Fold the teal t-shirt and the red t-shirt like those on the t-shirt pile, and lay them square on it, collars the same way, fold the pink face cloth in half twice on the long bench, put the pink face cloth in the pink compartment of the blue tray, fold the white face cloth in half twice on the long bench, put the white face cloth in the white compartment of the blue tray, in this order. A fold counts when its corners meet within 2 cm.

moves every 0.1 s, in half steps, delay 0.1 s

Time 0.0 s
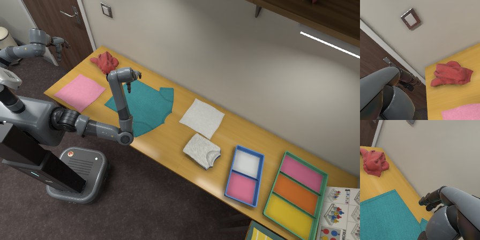C559 R454751453500600500515500599096t517487622i529606624m506607625r482607621e451774376 L346744498499600501484501401096t517513622i529394623m506393625r482393621e263742475

hold
B497500502
B488500507
B477500515
B466499523
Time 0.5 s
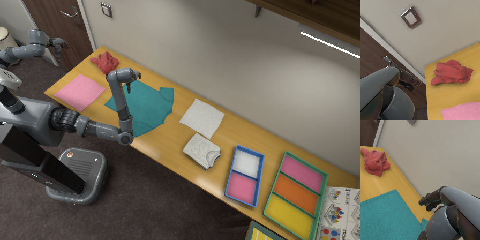C559 R453751452500600499514501599096t517487622i529606623m506607625r482607621e451774375 L344744496499600500485500401096t517513622i529394623m506393625r482393621e262742473

B456499529
R496496495 L496496495 B447498534
B440498537
R499500498 B436498540
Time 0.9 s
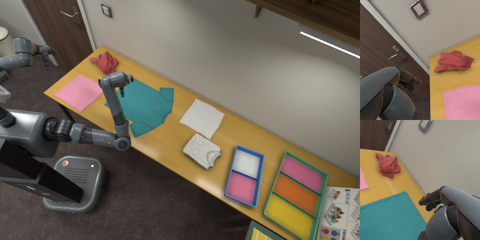C559 R443751443500600500505500600096t517487622i529606623m506607625r482607621e449774367 L330744477499600500495500400096t517513622i529394623m506393625r482393621e252742449

L499500496 B433498540
B433497542
B435497542
B440498537
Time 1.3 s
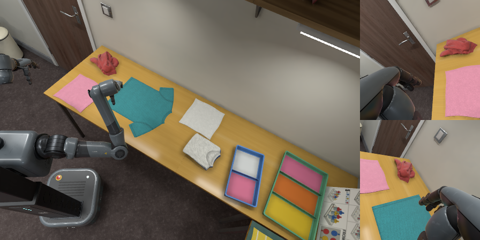C559 R430750429501600500492500600096t517487622i529606623m506607625r482607621e446774354 L314744447499600501507501400096t517513622i529394623m506393625r482393621e241743411

B446498532
R503502503 B453499528
B462499523
L501502504 B474499515
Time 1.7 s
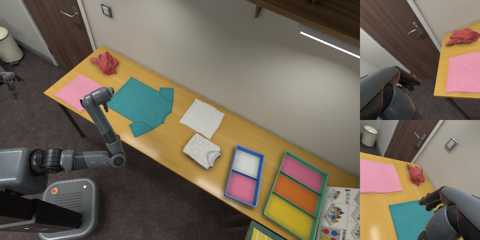C559 R423750416501600500483500599096t517487622i529606623m506607625r482607621e444774343 L305743423499600501516501401096t517513622i529394623m506393625r482393621e235743379

R501502504 L502502506 B486500509
B495500501
B500500493
B501500486
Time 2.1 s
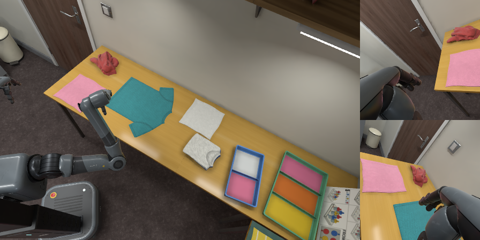C559 R421751413501600500481500598096t517487622i529606623m506607625r482607621e444774339 L304744418499600500519501402096t517513622i529394623m506393625r482393621e234742369

B500500477
R502498495 B500500469
L503498497 B500500461
B500500454
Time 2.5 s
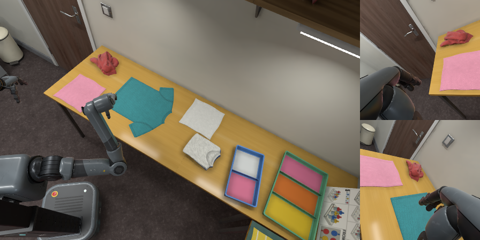C559 R430750405501600500488500599096t517487622i529606623m506607625r482607621e447774332 L313744420499600500511501401096t517513622i529394623m506393625r482393621e239742374

B500500448
B500500443
R501498497 B500500437
L502498499 B500500431
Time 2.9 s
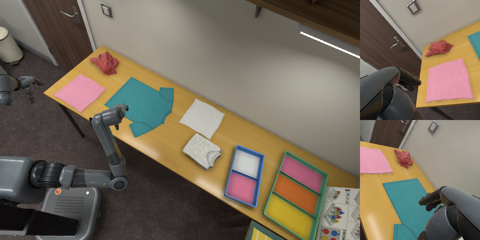C559 R446751388501600500504500600096t517487622i529606623m506607625r482607621e451774313 L333744420499600500495500400096t517513622i529394623m506393625r482393621e252742387

B500500426
L502500499 B500500423
R499500498 B500500420
B500500417
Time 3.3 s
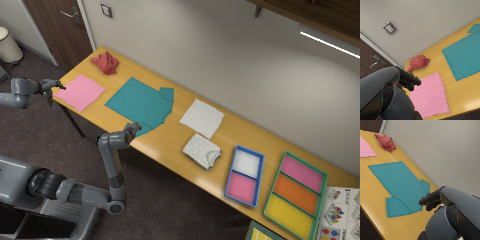C559 R464751359500600500526500597096t517487622i529606623m506607625r482607621e453774287 L361744416499600501474500404096t517513622i529394623m506393625r482393621e274742401

R499500498 B500500415
B500500414
B500500414
B500500415
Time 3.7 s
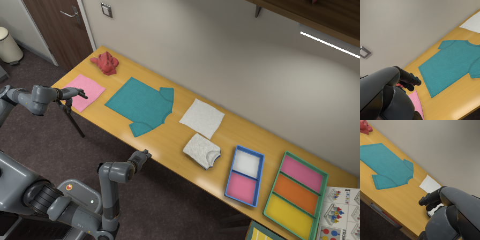C559 R476751323500600500549500587096t517487622i529606623m506607625r482607621e447774256 L391744404499600501450500413096t517513622i529394623m506393625r482393621e302742411

B500500417
B500500420
B500500423
B500500426
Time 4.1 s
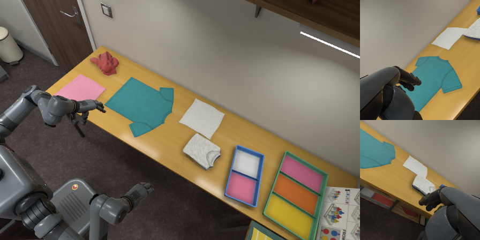C559 R479751286500600500569500573096t517487622i529606623m506607625r482607621e434774228 L415744385500600501431500428096t517513622i529394623m506393625r482393621e331742413

B500500431
B500500436
B500500442
R499498503 B500500448
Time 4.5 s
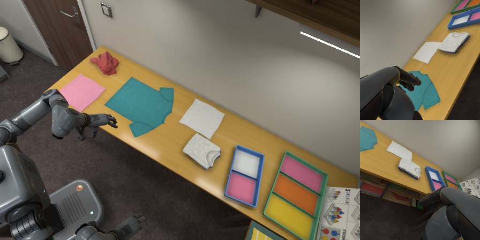C559 R474751255500600500582500557096t517487622i529606623m506607625r482607621e418774207 L432744365500600501418500443096t517513622i529394623m506393625r482393621e356742410

B500500455
L499500503 B500500463
R501500502 B500500470
B500500478
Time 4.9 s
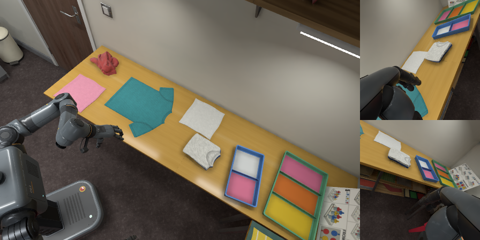C559 R468751237500600500589500546096t517487622i529606623m506607625r482607621e405774195 L440744352500600501411501454096t517513622i529394623m506393625r482393621e372742405

R499500503 L499500503 B500500485
R499500504 L497500503
hold
R501498502
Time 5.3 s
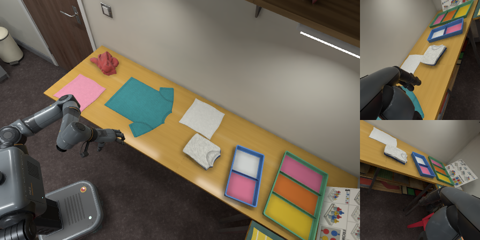C559 R466751232500600500590500543096t517487622i529606623m506607625r482607621e400774191 L442744347500600501409501458096t517513622i529394623m506393625r482393621e377742403

hold
hold
hold
B502500500
B511500500
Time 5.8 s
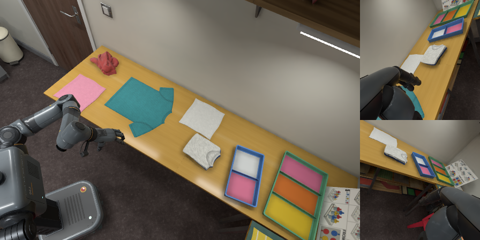C559 R466751232500600500590500543096t517487622i529606623m506607625r482607621e401774192 L442744348500600501410501457096t517513622i529394623m506393625r482393621e377742403

B524500500
B538500500
B550500500
B557500500
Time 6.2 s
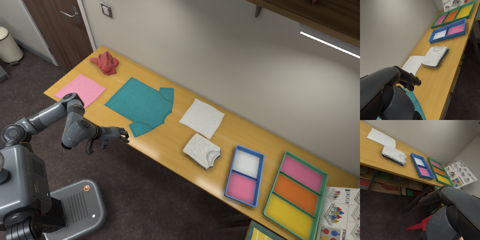C559 R473750236501600500590499543096t517487622i529606623m506607625r482607621e409774195 L449743351501600501409501458096t517513622i529394623m506393625r482393621e385742407

B561500500
B561500500
B557500500
B548500500
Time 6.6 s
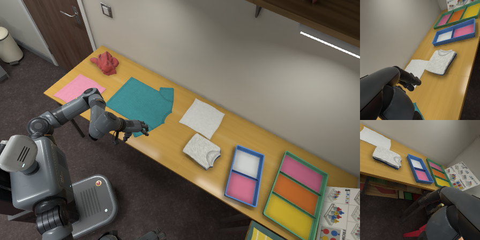C559 R498751247500600500590500543096t517487622i529606623m506607625r482607621e432774206 L473744363500600501409500457096t517513622i529394623m506393625r482393621e408742418

B538500500
B525500500
hold
B504500506
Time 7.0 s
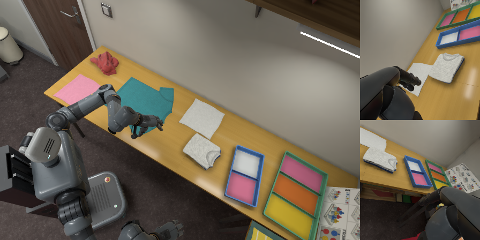C559 R514751255500600499590501543096t517487622i529606623m506607625r482607621e447774214 L489744370500600501410500457096t517513622i529394623m506393625r482393621e423742425

B508500517
B515500531
R510504509 L508506510 B520501543
B525501554
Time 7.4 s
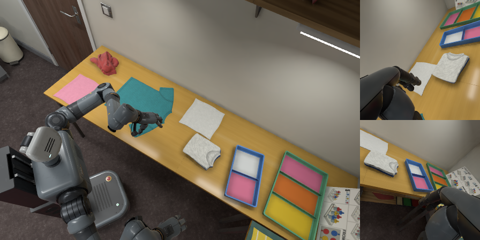C559 R518750261501600500588499547096t517487622i529606623m506607625r482607621e455774219 L488743375501600501411501454096t517513622i529394623m506393625r482393621e422742429

R500498506 B530502562
R497496503 L496498501 B533502568
B536503574
B538503577
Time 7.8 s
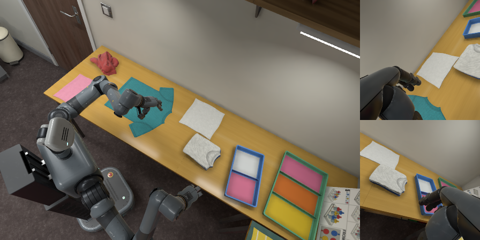C559 R536750295500600500578500562096t517487622i529606623m506607625r482607621e482774241 L487743402500600501421501439096t517513622i529394623m506393625r482393621e412742442

B538503578
L497500503 B538503576
R496498499 B537503573
B534502568
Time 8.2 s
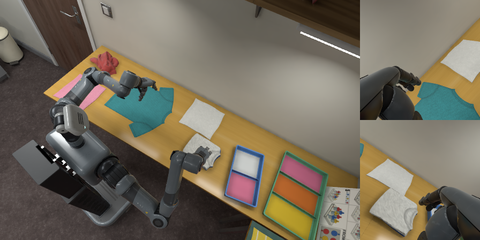C559 R551751343500600500562500579096t517487622i529606623m506607625r482607621e510773276 L478744435499600501438500422096t517513622i529394623m506393625r482393621e395743456

B530502561
B526502553
R498498494 L501498496 B522501544
B516501531
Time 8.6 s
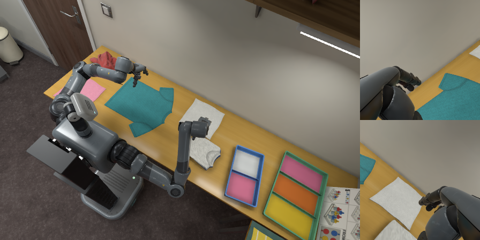C559 R554751383500600499546500589096t517487622i529606623m506607625r482607621e527773310 L465744460499600501454500411096t517513622i529394623m506393625r482393621e380743464

B510501519
R502500493 B504501509
L502498493
R500498494
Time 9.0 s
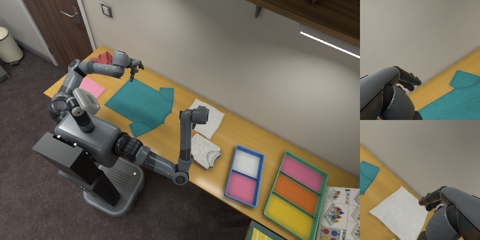C559 R554751397500600499540500592096t517487622i529606623m506607625r482607621e531774322 L460744468499600500459500409096t517513622i529394623m506393625r482393621e374743466

hold
L499500503
hold
hold
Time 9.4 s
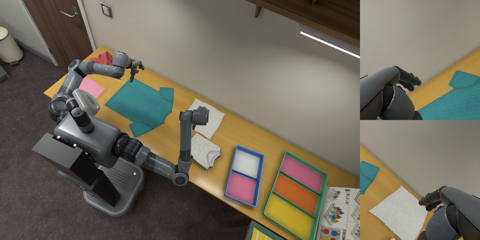C559 R554750396500600500540500592096t517487622i529606623m506607625r482607621e531774322 L460744467499600501459500409096t517513622i529394623m506393625r482393621e375742466

hold
B500500500
hold
R500502500e497500497 L500502500e498496501
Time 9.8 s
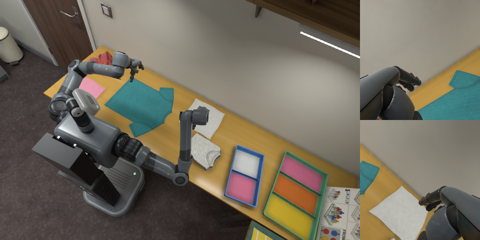C559 R554750396500600500540500592096t517487622i529606623m506607625r482607621e531774322 L460744467499600501459501409096t517513622i529394623m506393625r482393621e375742466

Re494498496 Le494494500
Re492496495 Le494492500
Re489494493 Le494490500
Re486492492 Le492488501
